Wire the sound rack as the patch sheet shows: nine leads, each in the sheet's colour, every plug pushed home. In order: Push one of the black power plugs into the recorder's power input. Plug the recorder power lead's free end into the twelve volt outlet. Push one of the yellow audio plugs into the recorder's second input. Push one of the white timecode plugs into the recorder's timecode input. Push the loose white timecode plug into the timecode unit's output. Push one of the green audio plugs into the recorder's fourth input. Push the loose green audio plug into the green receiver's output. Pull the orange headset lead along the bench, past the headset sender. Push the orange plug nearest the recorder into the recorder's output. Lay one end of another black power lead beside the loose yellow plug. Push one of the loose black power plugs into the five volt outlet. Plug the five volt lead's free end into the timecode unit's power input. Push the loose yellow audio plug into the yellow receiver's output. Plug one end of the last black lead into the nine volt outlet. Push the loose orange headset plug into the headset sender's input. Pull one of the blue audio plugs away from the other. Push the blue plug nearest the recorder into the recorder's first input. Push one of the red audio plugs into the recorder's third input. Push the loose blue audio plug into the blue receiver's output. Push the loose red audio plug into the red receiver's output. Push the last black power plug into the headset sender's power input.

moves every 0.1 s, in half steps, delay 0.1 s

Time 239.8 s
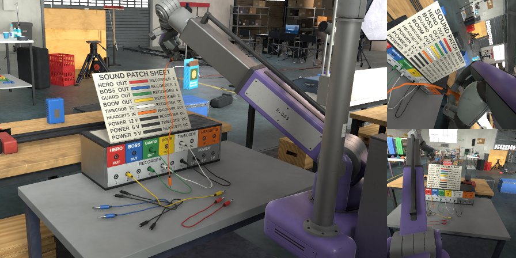C516 R483547638543587524452499588000t517538604i519557603m507533570r492529564l483531557e496515592

hold
hold
hold
hold
hold
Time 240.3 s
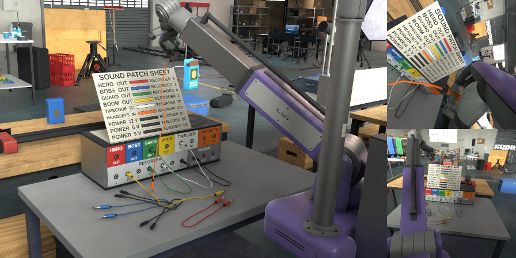C516 R483547638543587524452499588000t517538604i519557603m507533570r492529564l483531557e496515592

hold
hold
hold
hold
hold
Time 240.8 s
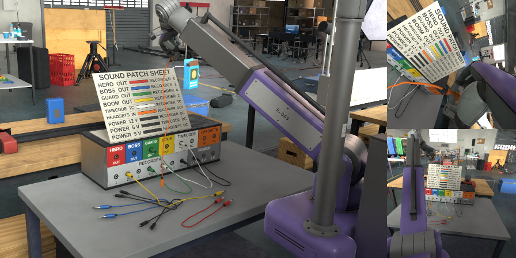C516 R483547638543587524452499588000t517538604i519557603m507533570r492529564l483531557e496515592

hold
hold
hold
hold
hold
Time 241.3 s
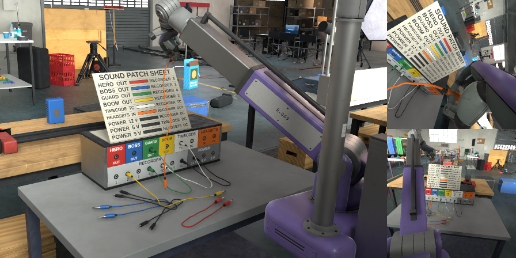C516 R483547638543587524452499588000t517538604i519557603m507533570r492529564l483531557e496515592

Rt501517486i503485490
hold
hold
hold
hold
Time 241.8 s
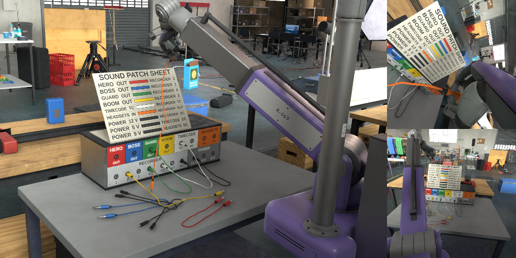C516 R483547638543587524452499588000t516538604i520557603m507533570r492529564l483531557e496515592

hold
hold
hold
hold
R512496502
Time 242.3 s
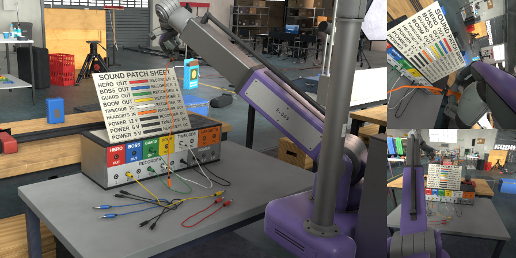C516 R483547638543587524452499588000t515538604i520557604m507533570r492529564l483531557e496515592

R520494502
R530496505500498500500
R539496505
R550494505
R559492505498498501500
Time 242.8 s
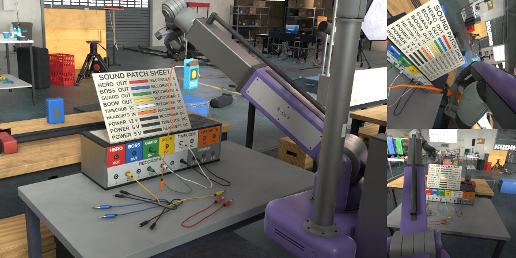C516 R490546639543587525451499587000t515538604i520557604m507533570r492529564l483531557e503515593

R566492507
R569494508
R569494508498498501500
R569494510
R571494513
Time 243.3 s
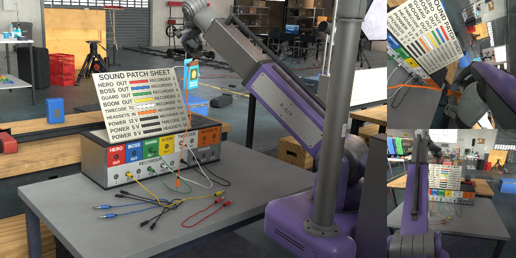C516 R506545641542588524450500586000t515538604i520557604m507533570r492529564l483531557e519514594

R570494516501498502500
R567496519t504516487
R565498520498498501500
R566498522
R566496522
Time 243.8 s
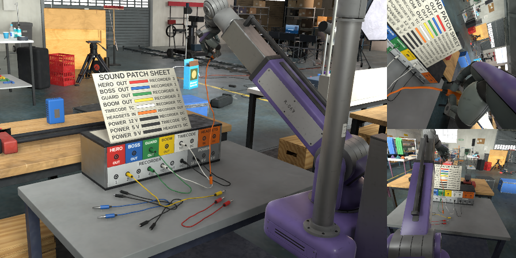C516 R523545645540588524448500586000t515538604i520557604m507533570r492529564l483531557e534514598

R565498525500500500500
R563500525501498502500
R564502527
R565502529
R563502532498498501500
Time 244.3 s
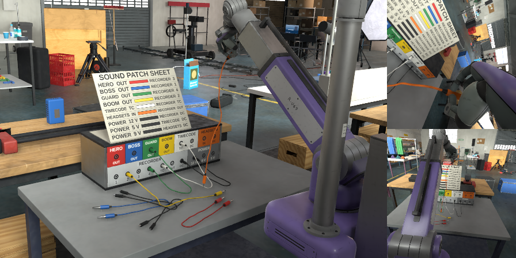C516 R538545652539589525447500585000t515538604i520557604m507533570r492529564l483531557e548515603

R561502531
R562502532
R563502532
R563500532500498500500
R561500531
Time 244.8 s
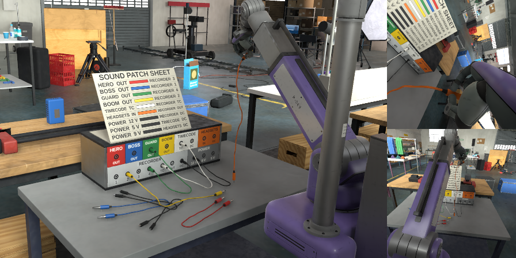C516 R554546660539589524446500584000t515538604i520557604m507533570r492529564l483531557e561516610

R559500531501498502500
R559502531
R557506532
R555514533500498500500
R553520534t505516487
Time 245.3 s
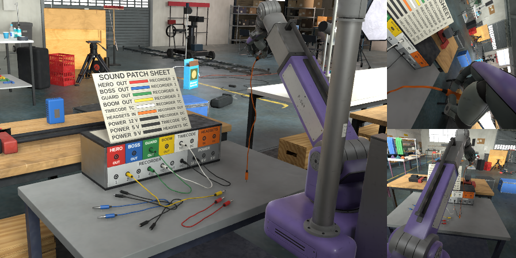C516 R568548669537589525445500584000t515538604i520557604m507533570r492529564l483531557e574517617

R553524534498498501500
R553530532499500503500
R550534531499500503500
R547536528497500503500
R543538525497498503500
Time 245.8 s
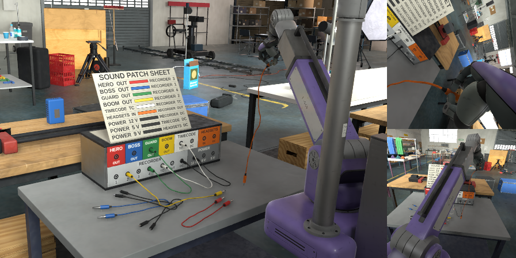C516 R580556677535591523444500583000t518538604i520557604m507533570r492529564l483531557e585523624

R542540521498498505500
R536544519
R533546521497500503500
R529548522497500503500
R529548522498500505500
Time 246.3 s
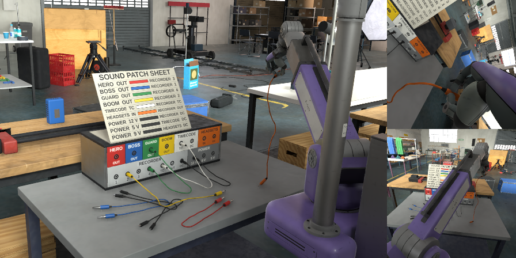C516 R589567683532592522443500582000t519538603i520557604m507533570r492529564l483531557e594533630

R528548521498500505500
R526546521
R526548521497500503500
R528550525497498503500
R529554527498498505500
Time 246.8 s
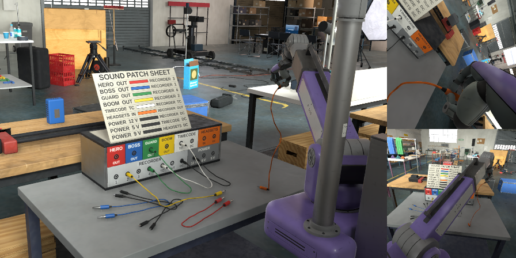C516 R595580688529594519443500582000t519538603i520557604m507533570r492529564l483531557e601543636

R533556527498500505500
R532552523498500505500t501516488i503485489
R522532515
R509512505
hold
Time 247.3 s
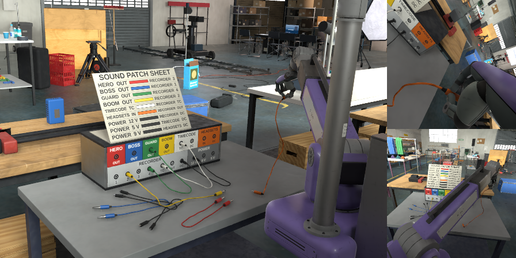C516 R601590693526595518443500582000t518538604i519557604m507533570r492529564l483531557e607551640

hold
hold
hold
R497498499
hold
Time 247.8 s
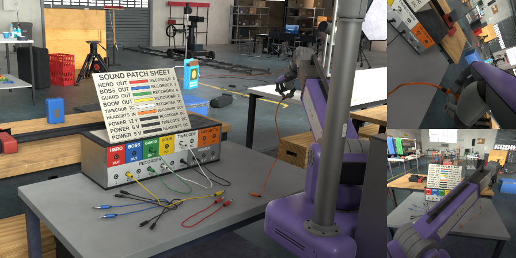C516 R601590693526595518443500582000t518538604i519557604m507533570r492529564l483531557e607551640

hold
hold
R513520510498498501500
R524540520497498503500
R533556527496498506500
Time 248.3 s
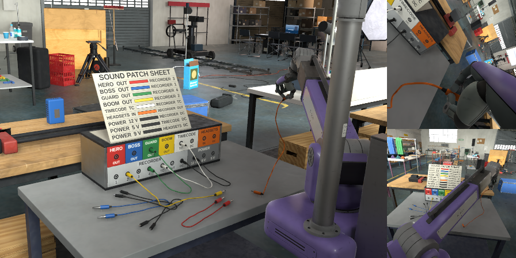C516 R603594695525595517442500581000t518538604i519557604m507533570r492529564l483531557e609554643

R533560527
R533560527498500505500
R531560526498500505500
R532558523497498503500
R530558524497498503500t501516488i504484488
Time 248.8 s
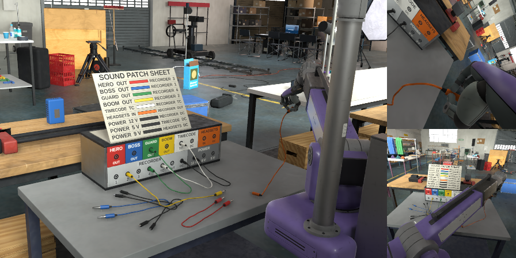C516 R611610702520597515441500581000t518538604i519557604m507533570r492529564l483531557e618566650

R529556527497500503500
R530556529498500505500
R531556528498500505500
R533556525496498506500
R531556526
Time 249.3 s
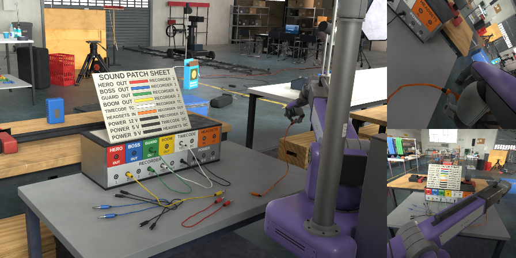C516 R618625709516598512441500580000t518538604i519557604m507533570r492529564l483531557e626578659

R529556527497498503500
R527558528497500503500
R526560526496500506500
R528562525498498505500t501515489
R532560523498498505500
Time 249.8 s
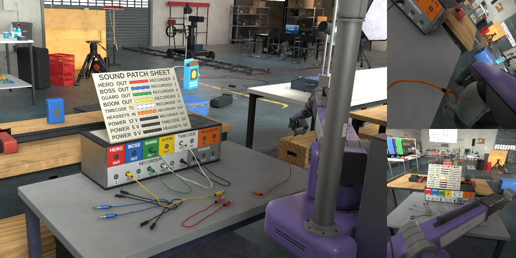C516 R625640716512599509440500580000t518538604i519557604m507533570r492529564l483531557e634591667

R531558526497498503500
R526558526497498503500
R526560526497498503500
R525562522496500506500
R524560520496498506500
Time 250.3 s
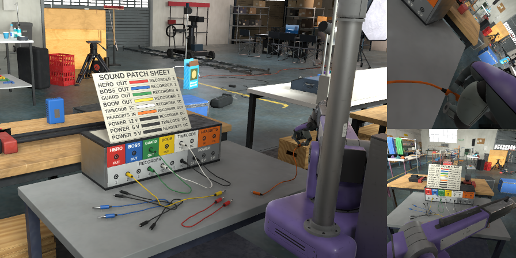C516 R632656723508600506438500579000t518538604i519557604m507533570r492529564l483531557e643604676

R521556519498498505500
R519550518497498503500
R517544514497500503500
R514538512
R511536511
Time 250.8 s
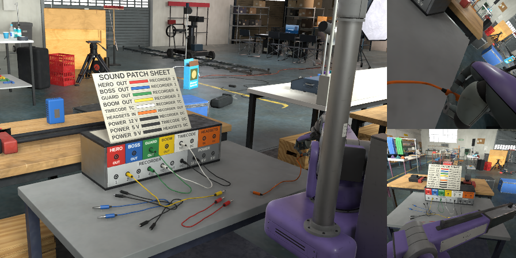C516 R637669727504600503438500578000t518538604i519557604m507533570r492529564l483531557e649616682

R508534509500500500500
R508534508
R507536506498500501500
R505534507
R504528505
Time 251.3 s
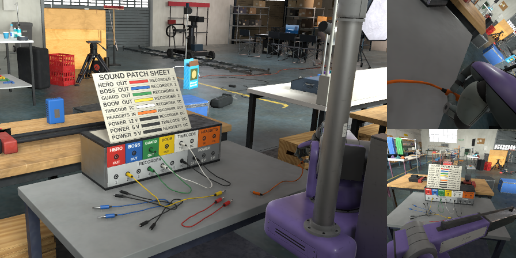C516 R639678730504600502438501578000t518538604i519557604m507533570r492529564l483531557e651624685

R504520500501500502500
hold
R502502499
R500498500
Rt500515489i504483487
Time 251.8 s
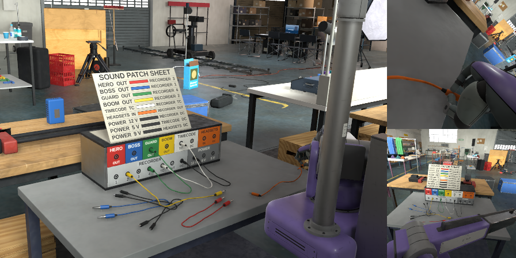C516 R639682730503600502438500578000t518538604i519557604m507533570r492529564l483531557e652627686

hold
hold
hold
hold
hold
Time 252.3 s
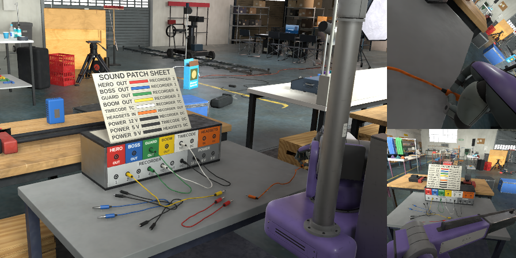C516 R639681730503600502438500578000t517538604i519557604m507533570r492529564l483531557e652626686

hold
hold
hold
hold
hold
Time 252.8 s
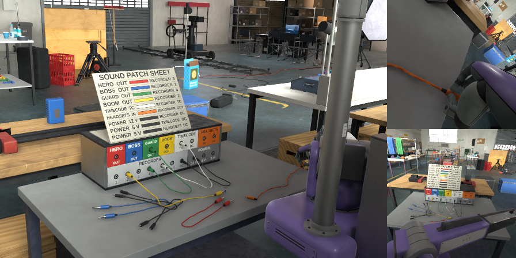C516 R639681730503600502438500578000t517538604i519557604m507533570r492529564l483531557e652626686

hold
hold
hold
hold
hold
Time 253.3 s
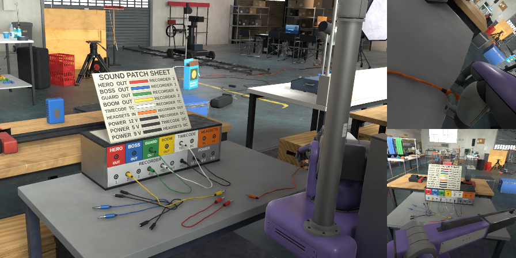C516 R639681730503600502438500578000t517538604i519557604m507533570r492529564l483531557e652626686

R495498493
R487500486
R477502477
R469502472
R464502467
R463502464
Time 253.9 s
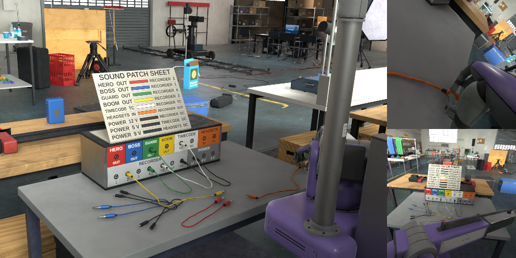C516 R634682726503600503438500578000t517538604i519557604m507533570r492529564l483531557e646627680

R464504466
R466504471
R474504479
R482502484
hold
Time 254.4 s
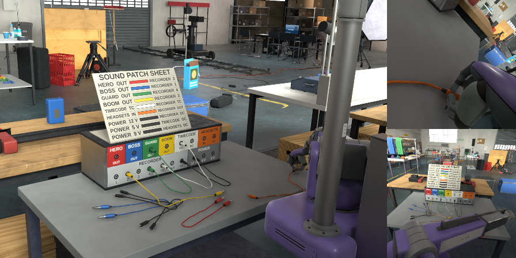C516 R626683719503600503438500578000t517538604i519557604m507533570r492529564l483531557e640628674

Rt500515490i504483486
hold
hold
R499500498
R499504498
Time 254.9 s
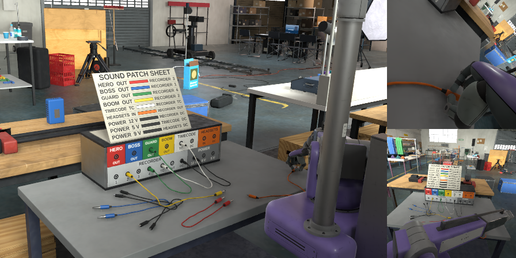C516 R626684718503600502438500578000t517538604i519557604m507533570r492529564l483531557e640628674

R499506498
R500506500
R500506500
R501506497
R501506497
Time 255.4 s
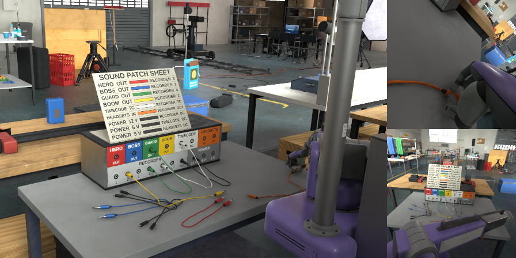C516 R626686718503600502438500578000t516538603i519557604m507533570r492529564l483531557e640630674

R499498498
hold
hold
R502498499
hold
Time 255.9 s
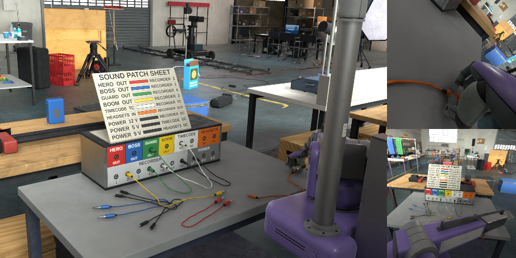C516 R626686718503600502438500578000t516538603i519557604m507533570r492529564l483531557e639630674

hold
R501498497
Rt501511494i503486490
Rt500504498i501495497r500500499
Rt500499500i500501500r500501500
Rr499500500
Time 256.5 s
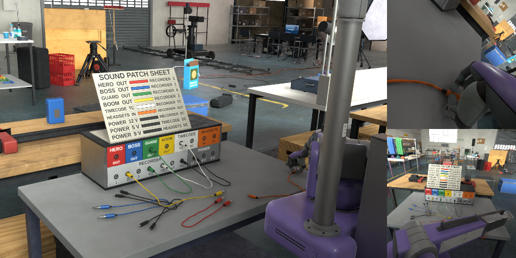C516 R626686718503600502438500578000t516538603i519557604m507533570r493529564l483531557e640630674

Rt500499500i500501500r500500499
Rt500498500i500502500r500500499
Rt500496500i499503501
Rt501493501i499507501m500501507r499500503l500500505
Rt501492501i498508501m500501511
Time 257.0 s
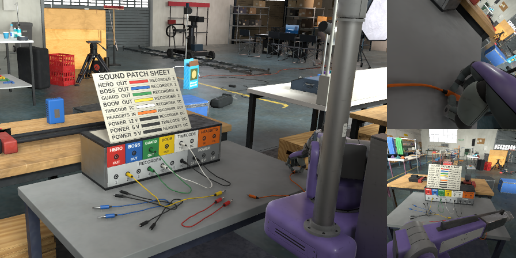C516 R626686718503600502438500578000t515535603i519560604m507533570r493529565l483531557e640630674

Rt501495501i499506501m500500509r499501509l499501509
Rt501498500m499502507l499501506
Rm499503505r499502505
R499496498m500503505r500501503l500501502
R499488498m500501503r500501504l500501505
